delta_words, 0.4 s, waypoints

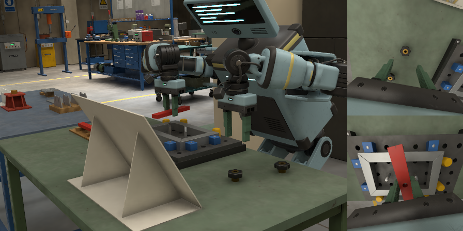R -24 327 1495, 0 100 1, -73 0 69, 28. L 166 328 1161, 0 100 0, -57 0 82, 62. Base. Camera 465, -1 22 98, 100 5 0

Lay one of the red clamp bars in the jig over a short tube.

R right 45 down 14 near 43 cw 12 close 28 L right 0 B500500500
